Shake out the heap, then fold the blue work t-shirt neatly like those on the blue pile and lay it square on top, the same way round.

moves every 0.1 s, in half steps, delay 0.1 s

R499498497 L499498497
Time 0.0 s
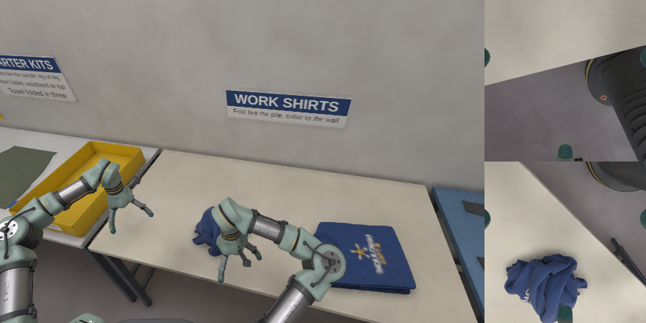C542 R486700352500600500400500499142t500418647i571541647m429541647e548663327 L381701398500600500600500501142t500582647i571459647m429459647e337649343

B503500496
B512500487
B523500475
B534499464
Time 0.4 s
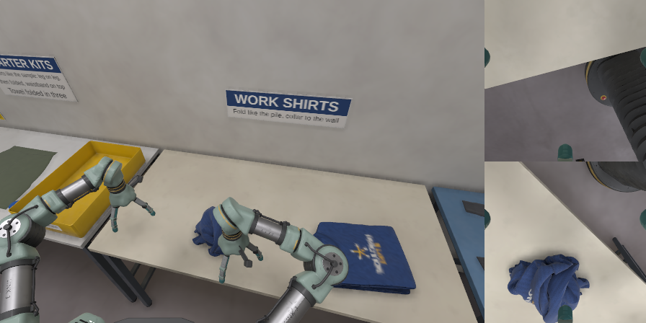C542 R488699352500600500400500501142t500418647i571541647m429541647e549663327 L384700401500600500600500499142t500582647i571459647m429459647e338649346

B542498455
B547498450
B547498449
B544498452
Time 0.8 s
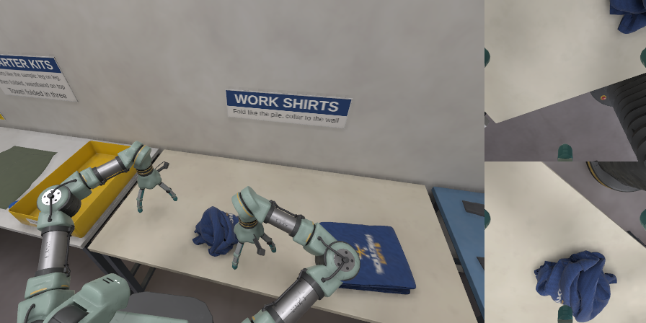C542 R501701363500600499401500514142t500418647i571541647m429541647e557663328 L404701424500600499599500486142t500582647i571459647m429459647e351650372

B538498459
B529499468
B518499480
hold
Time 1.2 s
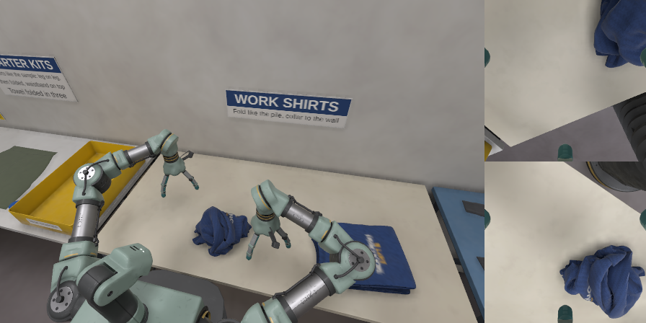C542 R514700368500600500403500525142t500418647i571541647m429541647e566663328 L424701440500600500597500476142t500582647i571459647m429459647e365649396

hold
hold
hold
hold
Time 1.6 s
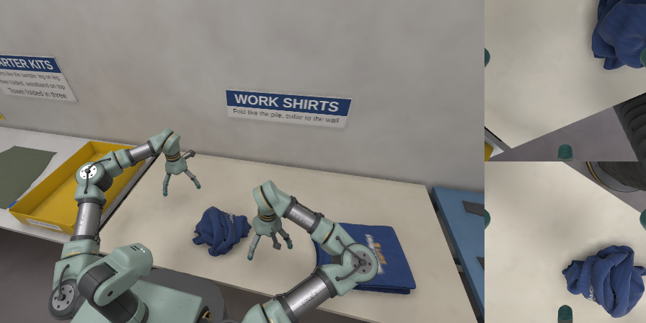C542 R514700367500600500403500525142t500418647i571541647m429541647e567663327 L424700439500600500597500475142t500582647i571459647m429459647e367649398

hold
hold
hold
hold
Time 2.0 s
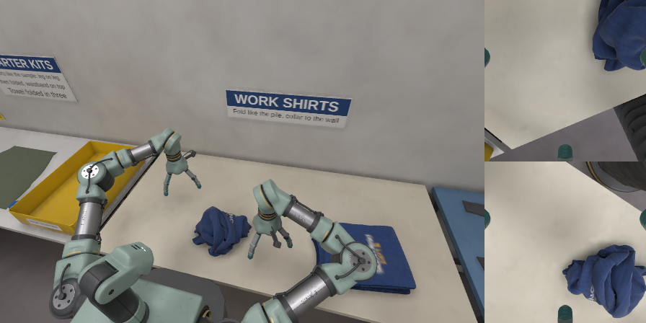C542 R514700368500600500403500525142t500418647i571541647m429541647e567663328 L425701440500600500597500475142t500582647i571459647m429459647e368649398

hold
hold
hold
R519482492498514499500
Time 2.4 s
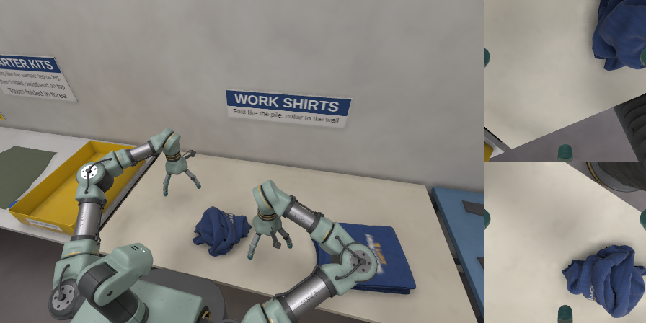C542 R514700367500600500403500525142t500418647i571541647m429541647e567663328 L424701440500600500597500475142t500582647i571459647m429459647e368649398

R539468486497526498500
R557452479497538498500
R563448477494542499500
R566446476494544499500
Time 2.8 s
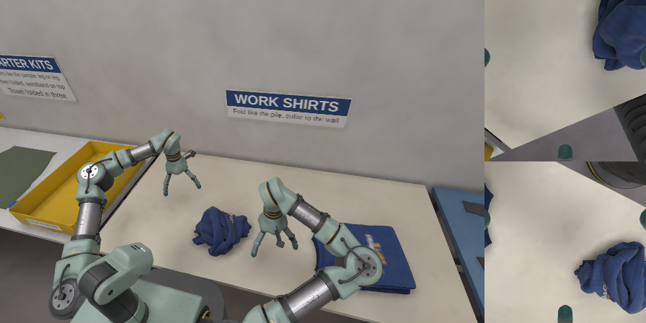C542 R520696366500600498407501537142t500418647i571541647m429541647e568661324 L424701440500600500597500475142t500582647i571459647m429459647e368649398

R565446478494544499500
R565446478495544497500e509462450
R565446478495544497500e506456448
R566446476495544497500e501450447
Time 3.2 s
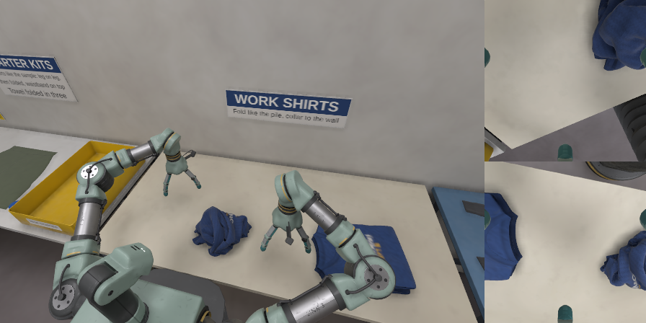C542 R530688363500600495419503558142t500418647i571541647m429541647e571656316 L424701440500600500597500475142t500582647i571459647m429459647e368649398

R564446475494546499500e500448446
R566446476495546497500e494442448
R566446476495546497500e491440450
R565446478495544497500e486440454
